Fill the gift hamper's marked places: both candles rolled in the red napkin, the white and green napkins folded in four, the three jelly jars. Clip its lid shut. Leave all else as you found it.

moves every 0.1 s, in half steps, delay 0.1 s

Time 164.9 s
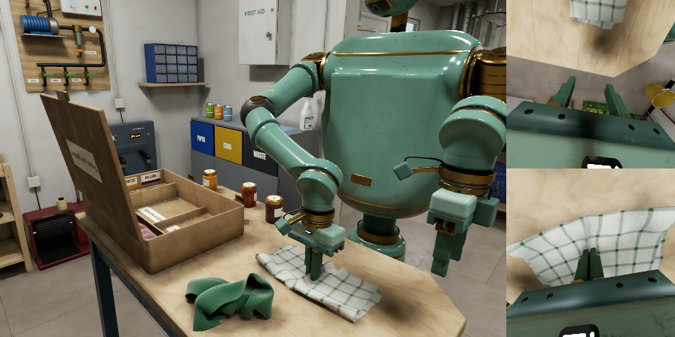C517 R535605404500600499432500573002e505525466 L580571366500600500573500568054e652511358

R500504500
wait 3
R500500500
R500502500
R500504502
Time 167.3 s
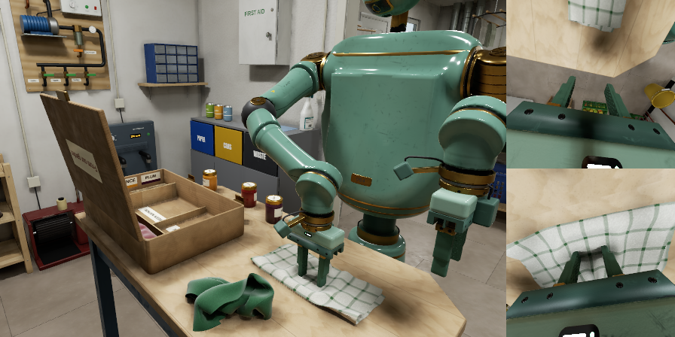C517 R535606404500600500432500573040e506526465 L580571366500600500573500568054e652511358

hold
R498502502
hold
hold
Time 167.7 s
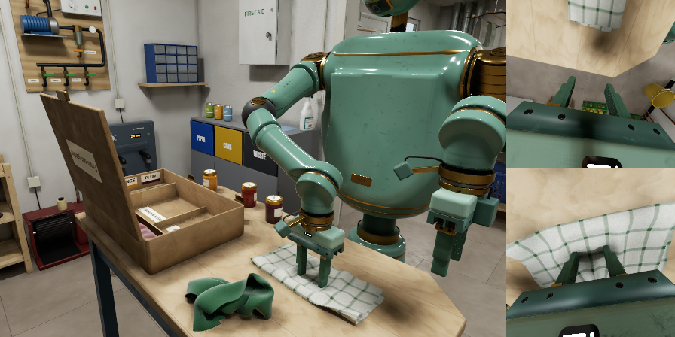C517 R535606404500600500432500573045e506526465 L580571366500600500573500568054e652511358

hold
R500496500 L495500503500504500500
R500488500 L487502507502510500500
R500478502 L478504511502516500500
R503472503 L474506514502520500503
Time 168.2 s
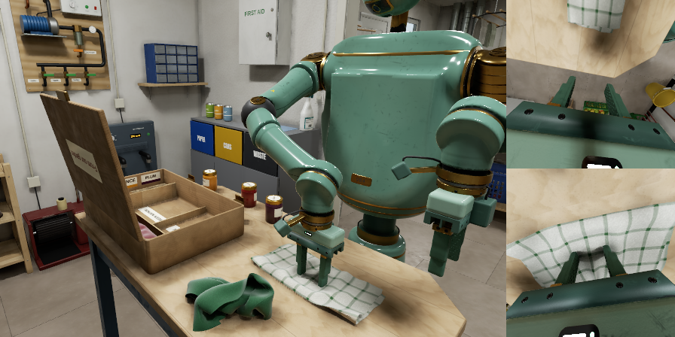C517 R535605404500600500432500573046e506525465 L579572367500600500576499566054e650512358

R510474508 L469508515504524499500
R516482515498502502503 L467508518504528499495
R523492521497502503500 L465508518504528499500
R527498527497500503493 L465508518502528502500
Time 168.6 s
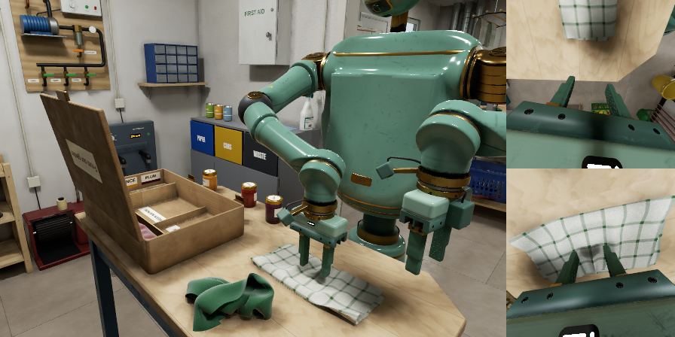C517 R536600405499600499432500573048e504522466 L572573370501600503586497552052e643514357

R529500528497500505500 L465508518504528501500
R529500528497500505492 L467508518504526499500
R528498524 L467508518504526499500
R526500523498502502500 L465510518502528500503
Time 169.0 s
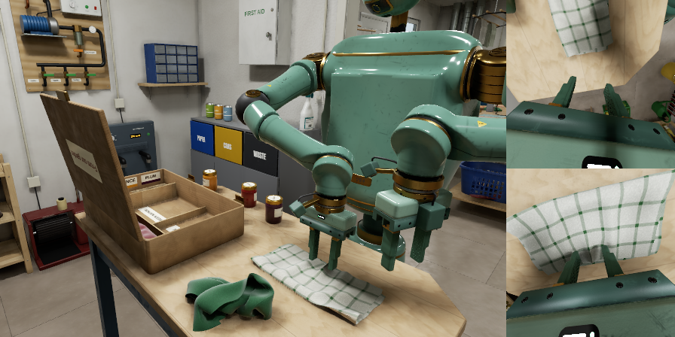C517 R542600411496600496432500574041e502521467 L565575373502600505594496533052e635517357

R520500518 L465510518502528502500
R515500513498500502500 L465508518504528501494
R508500508 L465508516504528501500
L465508516504526499500
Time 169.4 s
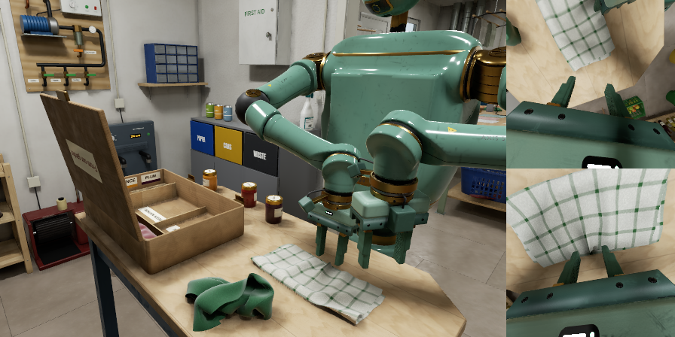C517 R546600415495600495433500574041e502521467 L558577377504600508599495513049e626520358

L465508518502526500500
L465508518502528500500
L465508518504528501500
L465508518504528501497
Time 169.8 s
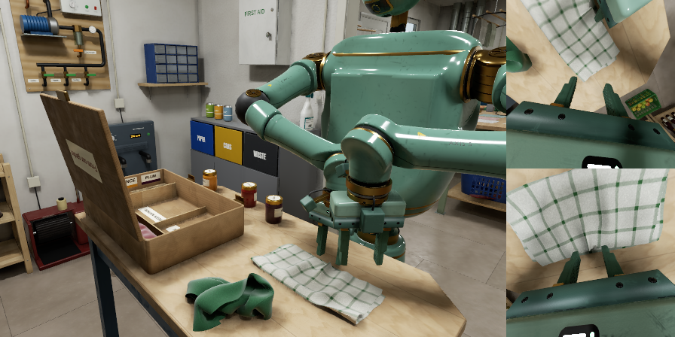C517 R547600415494600495433500574041e502521467 L550579380506599509600494493049e618522361

L466508520504528501500
L466506520502526500500
L465506518502526500500
L467508518504528501500
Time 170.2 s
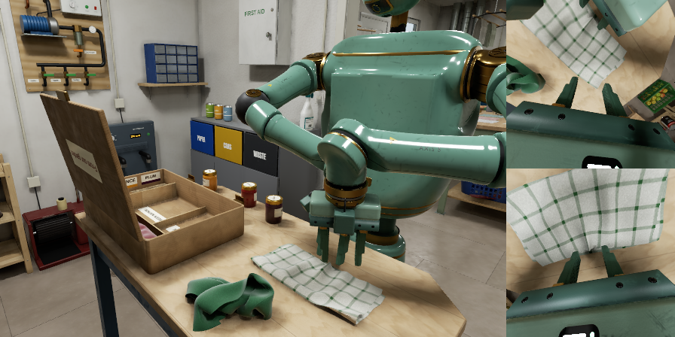C517 R547600415494600495433500574041e502521467 L543581384509599511596495473046e609524364

L467508518504528501500
L467508518502526500503
L467510518502526500500
L467516520504528501493
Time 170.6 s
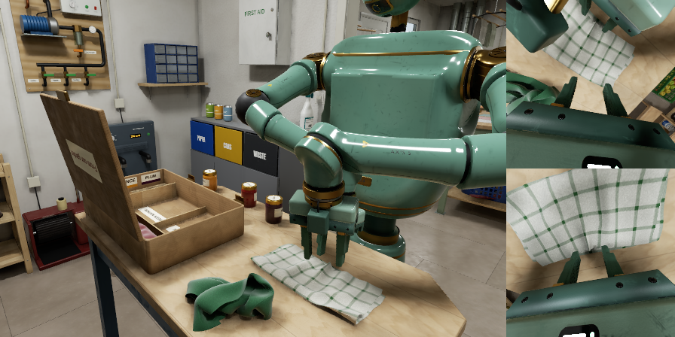C517 R547600415494600495433500574041e502521467 L535583387511599511589495454049e601526369

L472526523504528501500
L479536523504526501500
L483544524504524501500
L487546523506522501500
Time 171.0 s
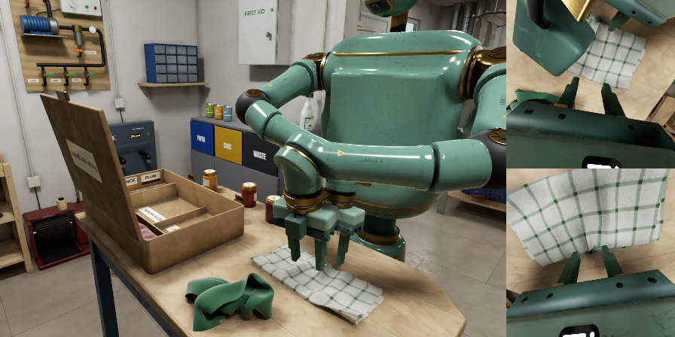C517 R547600415494600495433500574041e502521467 L529588391514598512578497437042e594530375

L492542520504518501500
L495532513502512502503
L498518509502506500500
L499506504500502500494
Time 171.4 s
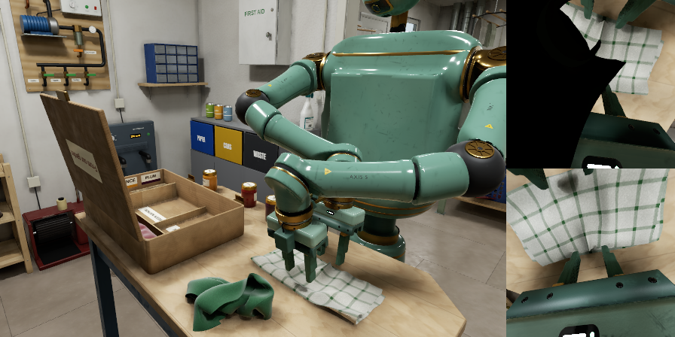C517 R547600415494600495433500574041e502521467 L527597395515598514569499428045e590535380

L500500502
hold
hold
hold
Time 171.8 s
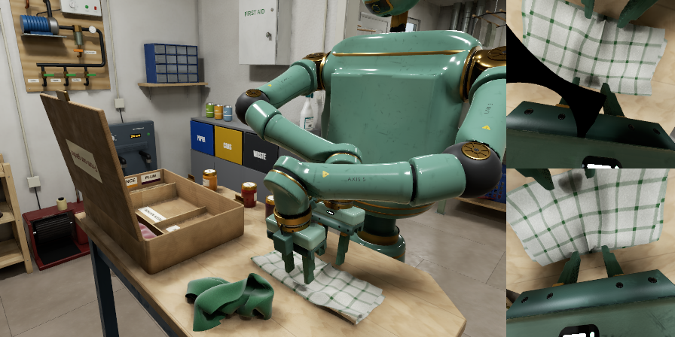C517 R547600415494600495433500574041e502521467 L527598396516598514568499427039e590535381

R502508502502500498500 L498510500
R505516505503500495500 L498520500
R505522505503500495500 L498526500
R503520505503500497500 L498524498
R503514503 L498516498500502500500
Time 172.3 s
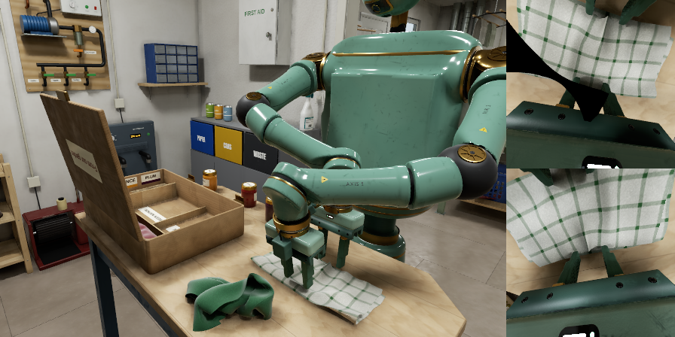C517 R547603416497600497433500574041e503523467 L527601396516598514568499427039e590537382

R502504502
hold
hold
hold
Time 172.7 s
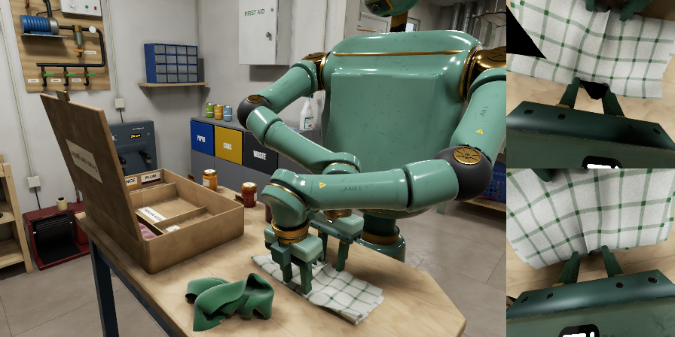C517 R548605416497600498433500574041e503525467 L526604396516598514568499426039e589537384

hold
R500502500 L502502502
R500504500 L502504502
R500504502 L502506502
R500504502500500500497 L500504502
R500506500 L500504502
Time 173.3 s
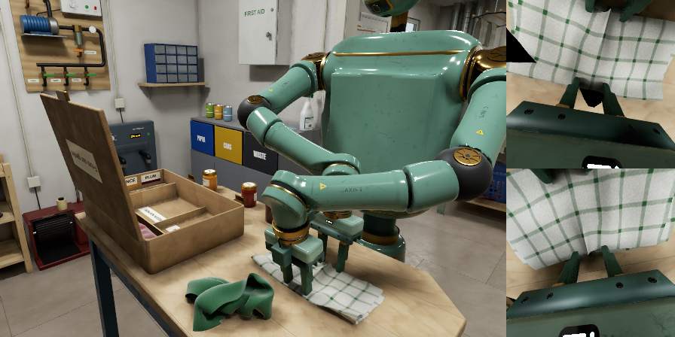C517 R547605416497600498433500574041e503525467 L527605396516598514568499426039e589538384

R502506500 L502506502
L502506502
R500506500500500500497 L502506500500498500495
hold
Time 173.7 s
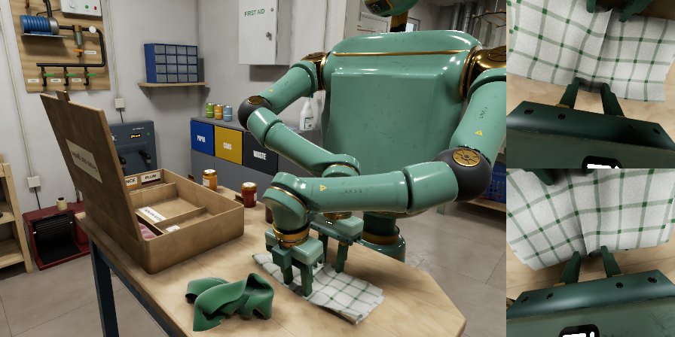C517 R547606416497600498433500574038e504525467 L527605396516598514568499426039e589538384

R500504502
hold
R500504500500500500495 L502506500500500500495
hold
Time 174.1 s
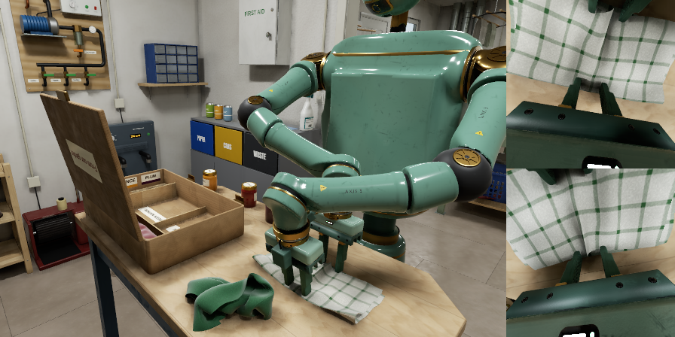C517 R548606416497600497433500574030e504525467 L527605396516598514568499427030e589538384

R500506500500500500495 L502504500500500500495
hold
R500504502502500500494 L500504500502500500494
hold
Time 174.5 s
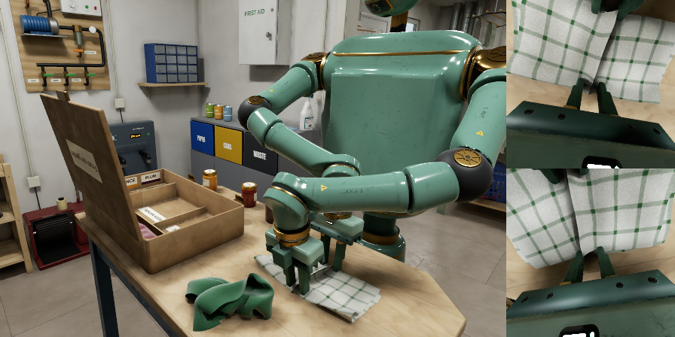C517 R547606416497600497433500574020e504525467 L527605396515598514568500427020e590539384

R500504502500500500495 L502506502500500500495
hold
R500506502500500500495 L502504500500500500494
hold
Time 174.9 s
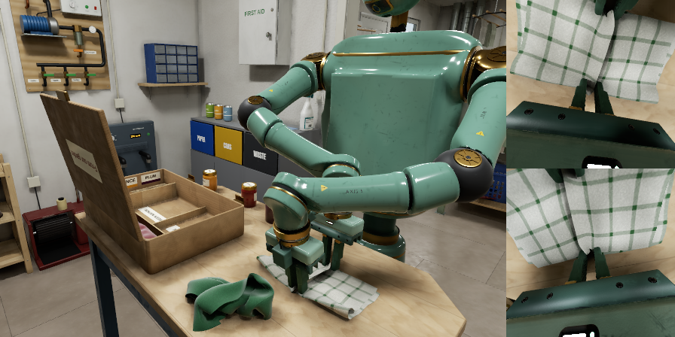C517 R547606416497600497433500574011e504525467 L527605396515598514568500427010e590539384

R500504500502500498497 L502504500500500498497
hold
R500504502500500500495
R500506502
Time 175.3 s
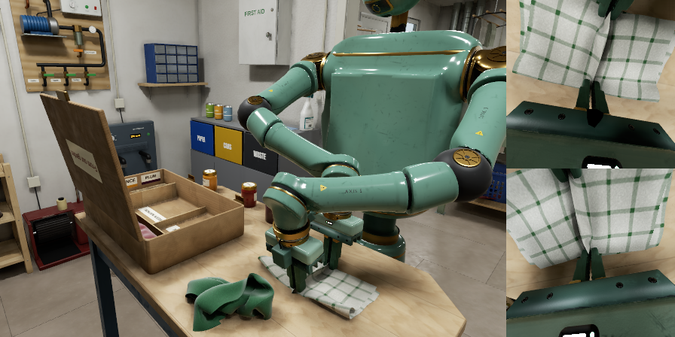C517 R547606416498600497433500574002e504525467 L527605396516598514568500426006e589539384

L500506500
hold
R500504502
L502504498
R500506500
hold
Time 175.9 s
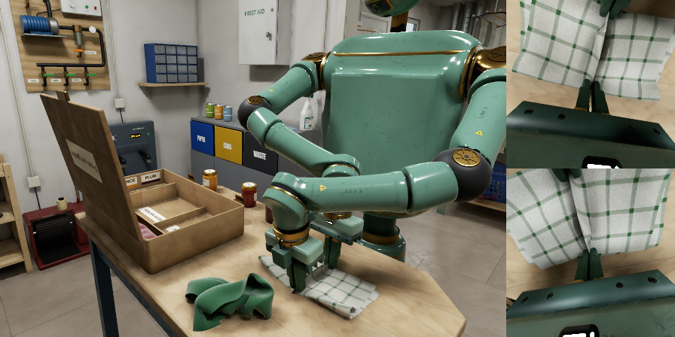C517 R547606416497600497433500574002e503525467 L527605396516598514568499426006e589538384

hold
R500504502 L500506500
hold
hold
R500506500
L502504498
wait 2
R500504502
L500506500
hold
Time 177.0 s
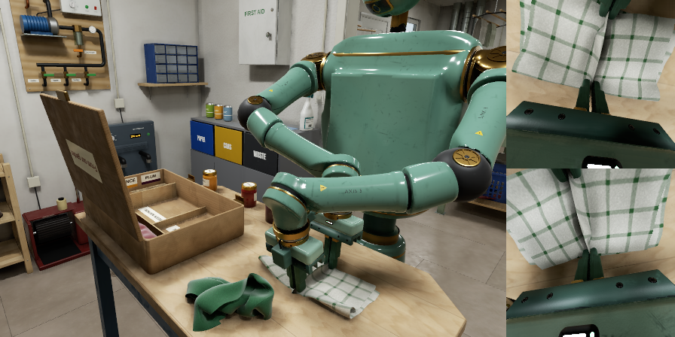C517 R547606416497600497433500574002e504525467 L527605396516598514568499426006e589538384

hold
R500506500
L502504498
hold
hold
R500504502 L502506500
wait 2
R500506500
L500504498
hold
L502506500
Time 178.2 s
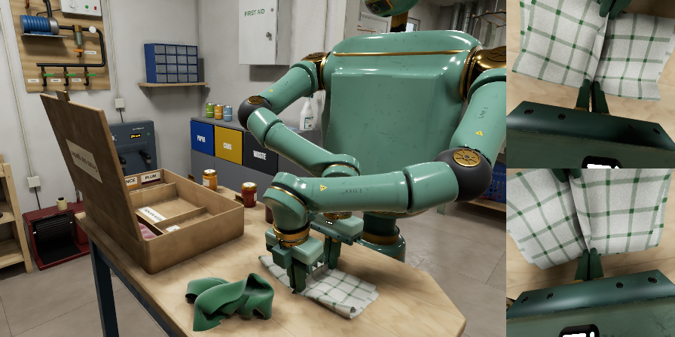C517 R547606416497600497433500574002e504525467 L527605396516598514568499426006e589538384

R500504502
hold
L502504500
R500506500
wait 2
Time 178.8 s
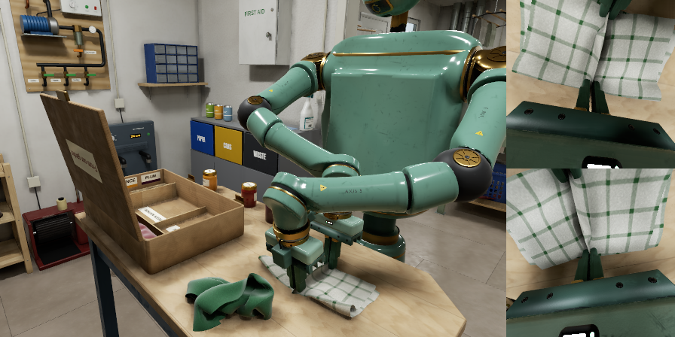C517 R547606416497600497433500574002e504525467 L527605396516598514568499426006e589539384

R500504502 L500506498
hold
hold
R500506500
hold
L502504498
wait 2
L502506500
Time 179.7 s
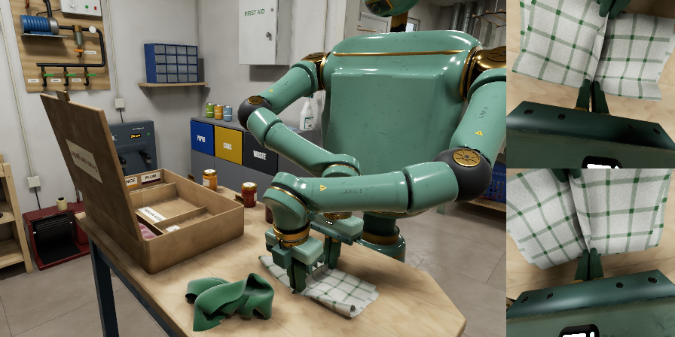C517 R547606416497600497433500574002e504525467 L527605396516598514568500426006e589539384

R500504502
hold
hold
R500506500 L500504498
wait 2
L502506500
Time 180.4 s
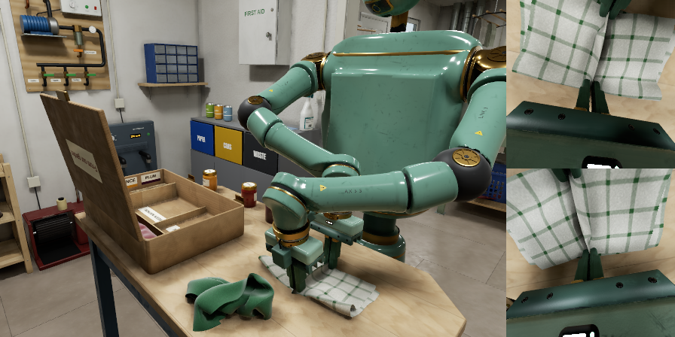C517 R547606416497600497433500574002e504525467 L527605396516598514568499426006e589538384

R500504502
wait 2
R500498500 L500498498
R502490500 L500490500
R502480500 L500480500500500500495
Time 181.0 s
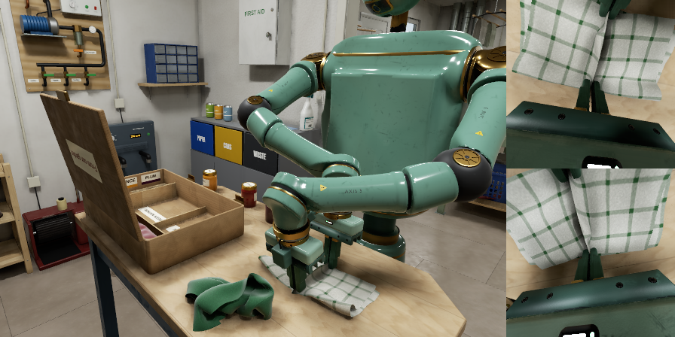C517 R547605416497600497433500574002e503525467 L527605396516598514568499426005e589538384

R500472502 L502472502
R500466502 L500466502
R500464500 L500462500
R500462500 L500462498
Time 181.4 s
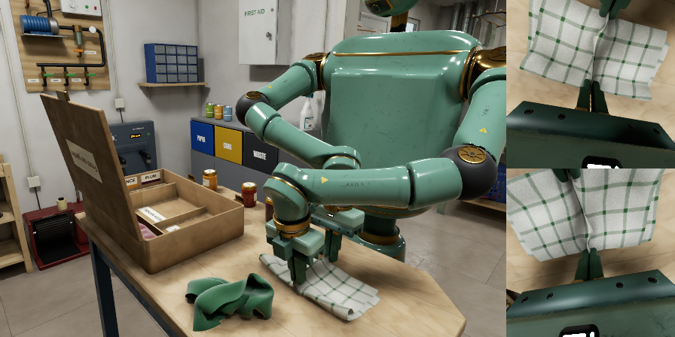C517 R548600416497600497433500574002e502522467 L527600396516598514568499426004e590536382

R500462500 L500462500
R500462500 L500462502
R500464500 L502462500
R500464502 L502462500
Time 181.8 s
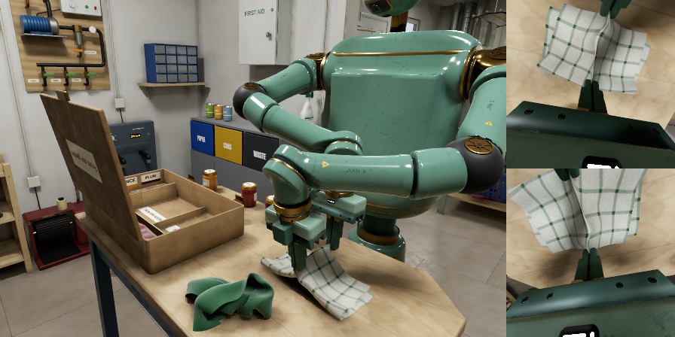C517 R547592416497600497433500574002e500516467 L527592396516598514568499426002e590532379

R502462500 L500462500
R502462500 L500462502
R500462500 L500462502
R500462502 L500464502
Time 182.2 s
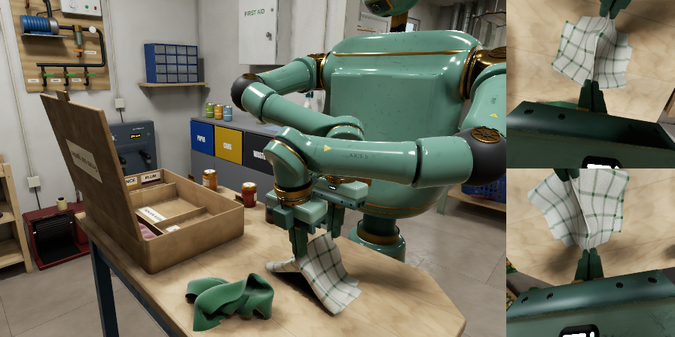C517 R547584416497600497433500574002e499511466 L527584396516598514568499426002e590528377

R500462500 L500462500
R500462500 L502462500
R500462500 L502462500
R500466502 L500466502
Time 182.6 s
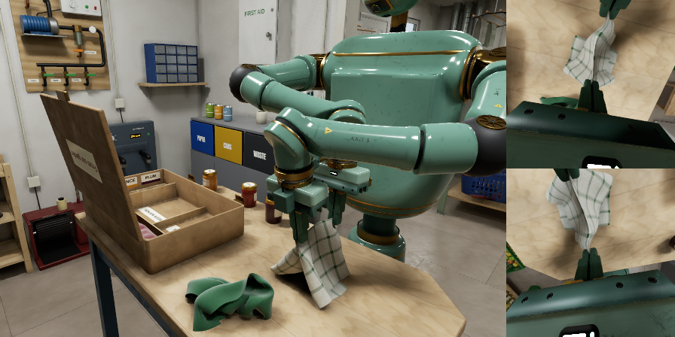C517 R547577416497600497433500574002e498505466 L527576396516598514568499426002e589523375

R500470502 L498468502
R500474502 L500474502
R502480500 L502480500
R502490500 L502490500
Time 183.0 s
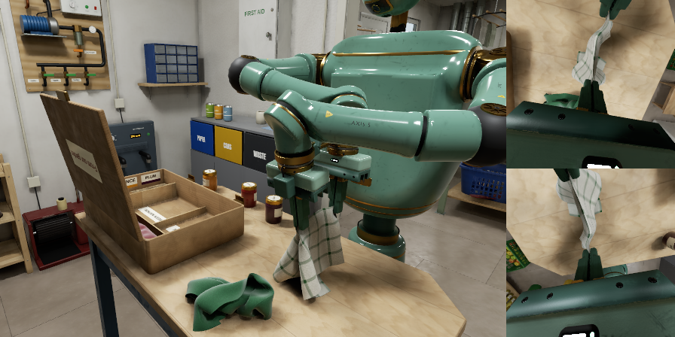C517 R547570416497600497433500574002e498500466 L527570396516598514568499426002e589519374

R500496500
hold
hold
hold
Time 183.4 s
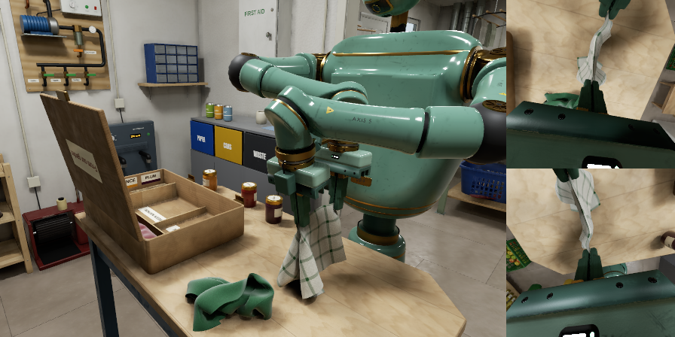C517 R547569416497600497433500574002e498499466 L527569396516598514568499426002e589518373

hold
hold
hold
hold
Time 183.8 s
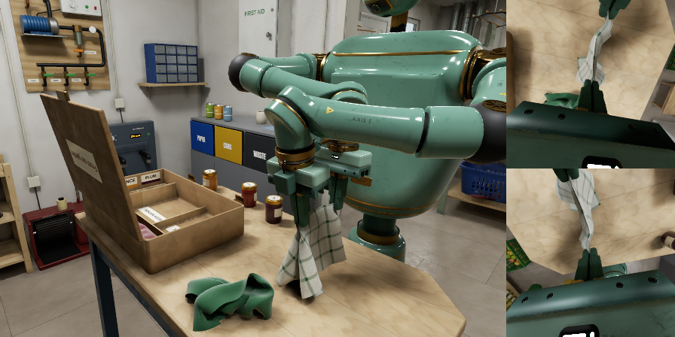C517 R547569416497600497433500574002e498499466 L527569396516598514568499426002e589518373

hold
hold
hold
hold
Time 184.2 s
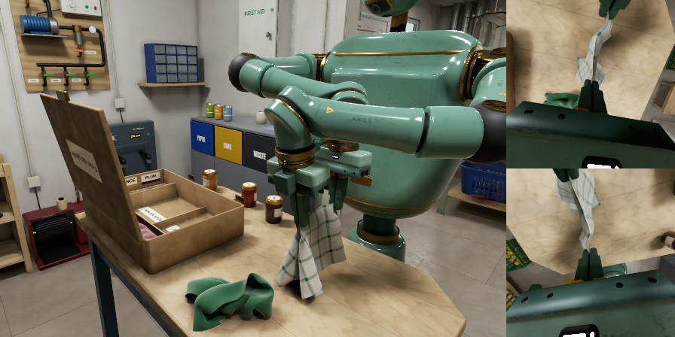C517 R547569416497600497433500574002e498499466 L527569396516598514568499426002e589518373

hold
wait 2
R500490500 L498488500
R496478501 L496478501498500502500
R493466504498500502500 L495466503
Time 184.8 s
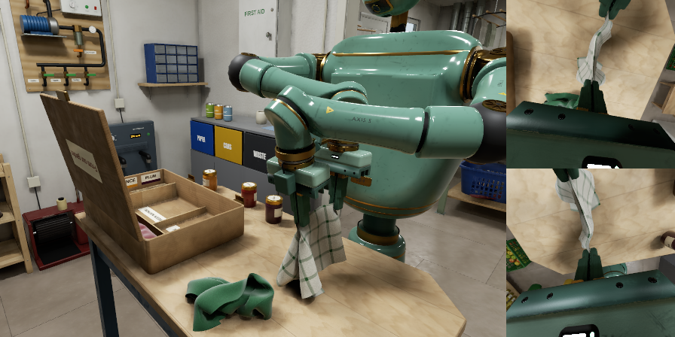C517 R547568416497600497433500574002e498499466 L527568396516598514568499426002e589518373

R491458506 L491458506498500502500
R487454507498500502500e490472512 L487454507498500502500
R481456508498500502500 L483456508497500503500
R478468511497500503500 L480468511497500503500
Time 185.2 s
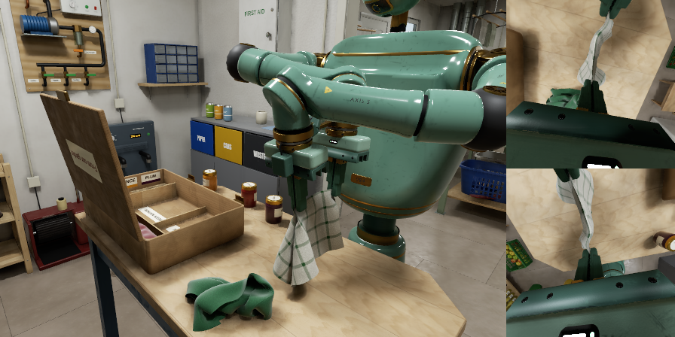C517 R545560416496600496432500574002e496493468 L525560397514598512568500427002e587512373

R478480513497500503500 L478480513497500505500
R477492515499500504500 L474492514497500505500
R473498516499500504500 L472496514
R469500517 L469498519497500503500
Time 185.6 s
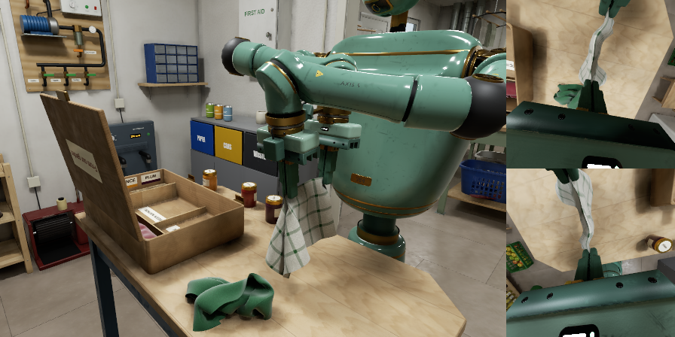C517 R540555419494600494432500574002e493489472 L520555399511599510568500426002e583509376

R466500520497500503500 L466498522497500505500
R463500525 L463500525497500505500
R461498527497500505500 L461500527497500505500
R457498528 L457500528495500505500
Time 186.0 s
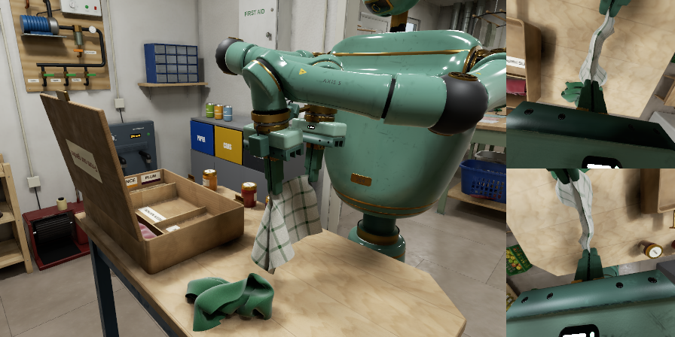C517 R533556423492599492432501574002e488489479 L513555403509599509568500426002e577509381

R456498530498500502500e475506545 L455498528
R455500528498500502500e474512547 L457498528497500505500
R459500526498500502500 L461498525
R467500520498500502500 L468500522497500503500
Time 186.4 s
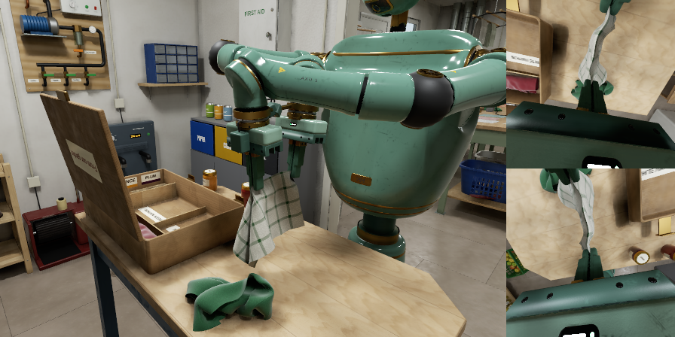C517 R524555429490599490432500574002e483490488 L503555409507600506568500427002e570508391

R479498515498500502500 L475498516
R490498508 L488498509498500502500
R497498503 L497498503
hold
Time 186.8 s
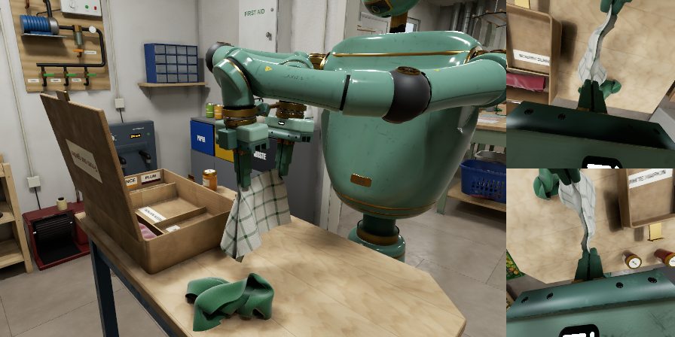C517 R518555432489599489432501574002e480491494 L498555412506600505568499427002e566507397

hold
hold
hold
B495500500
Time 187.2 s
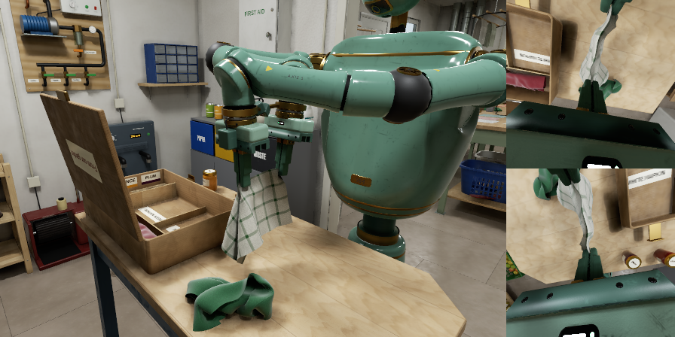C517 R518555432489599489432500574002e480491494 L498555412505600505568500427002e566507397

B484501500
B470503500
B456504500
B446505499
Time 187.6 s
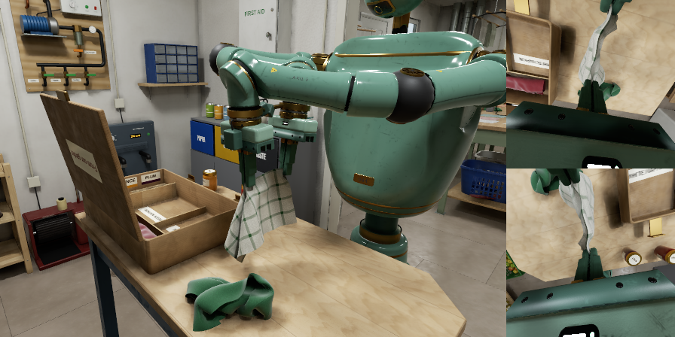C517 R523556435489599490432500574002e485491498 L502556416506600505568500427002e571507401

B441506499
B439506500
R500500500 B440505500
B446504500
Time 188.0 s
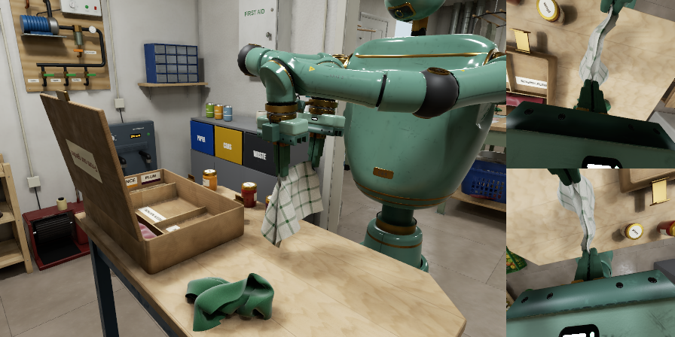C517 R542555451489599489433500574002e504491512 L522555431505600505568500426002e590507416

B456504500
B469503500
B484502499
hold
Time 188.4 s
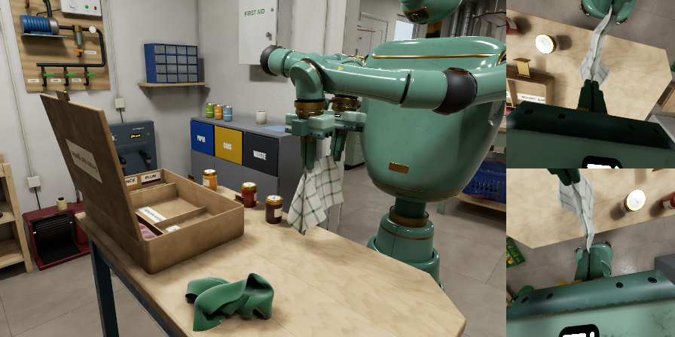C517 R558555463488599489433500574002e519491524 L537555443505600504568500426002e605507427

L496502499
hold
hold
hold
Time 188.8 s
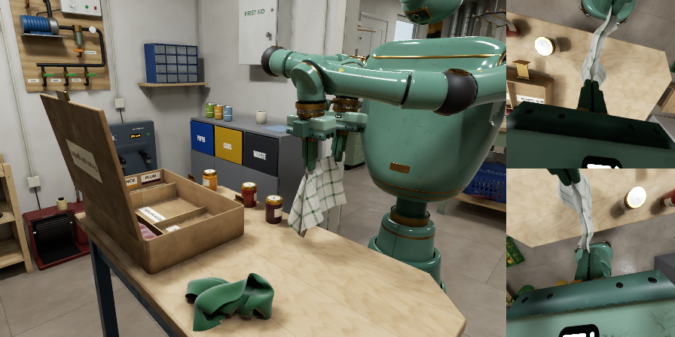C517 R558555463489599490433500574002e520491525 L537555443506600505568500426002e606507428

hold
hold
hold
hold
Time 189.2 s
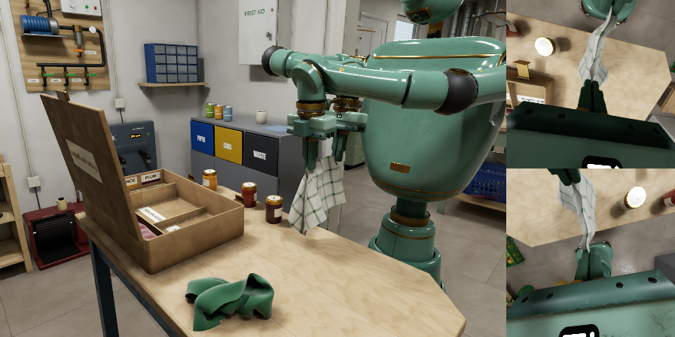C517 R558555463489599489433500574002e520491525 L537555443505600505568500426002e606507428

hold
hold
hold
hold
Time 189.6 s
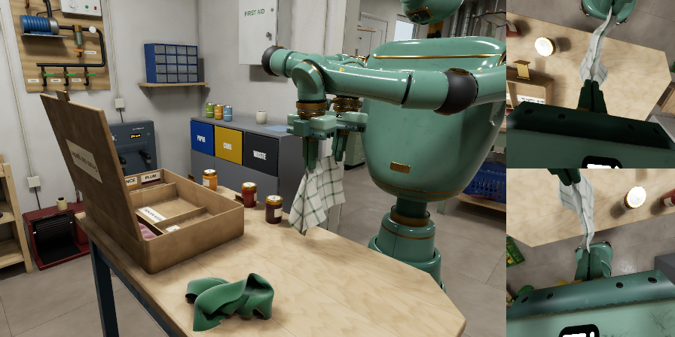C517 R558555463489599489433500574002e520491525 L537555443505600505568500426002e606507428

hold
hold
hold
hold
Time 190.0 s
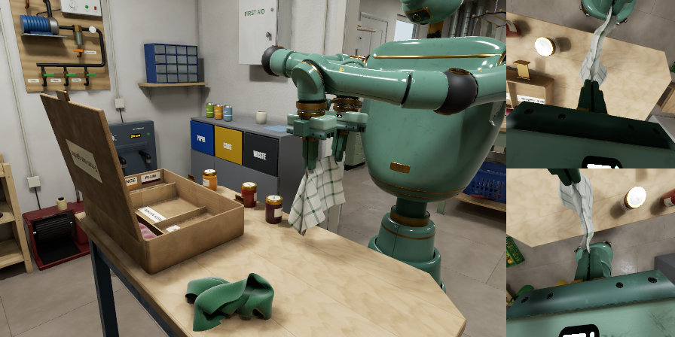C517 R558555463489599489433500574002e520491525 L537555443505600505568500426002e606507428

hold
hold
hold
hold
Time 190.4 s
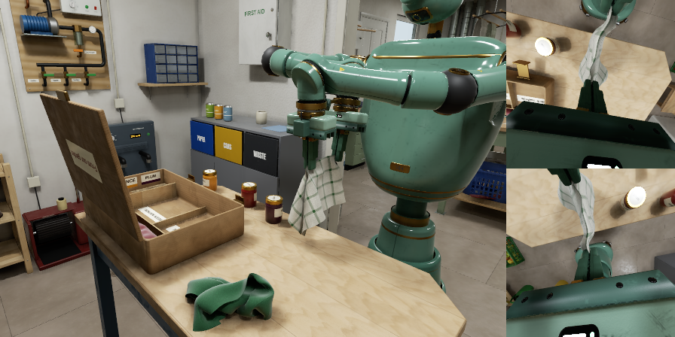C517 R558555463489599489433500574002e520491525 L537555443505600505568500426002e606507428

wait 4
R499504504 L499504504
R495510507502500498500 L496510509
R490518512503500497500 L490518512
R489522515503500497500 L487522515502500498500
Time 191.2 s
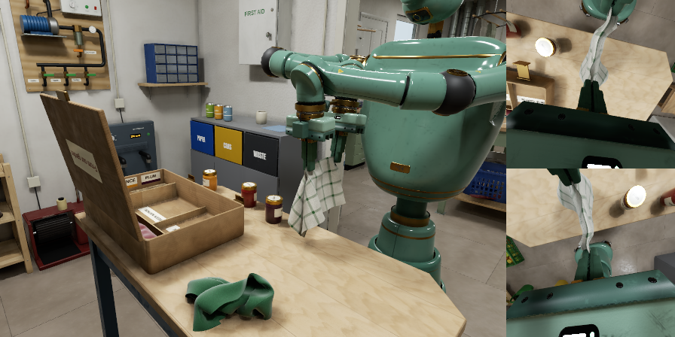C517 R557557464490599490433500574002e520492526 L537557444506600505568500426002e605507429

R489528517503500495500 L487526517
R489530517505500495500 L489528517
R490530512505500495500 L491532514502500500500
R494530510505500495500 L494532512
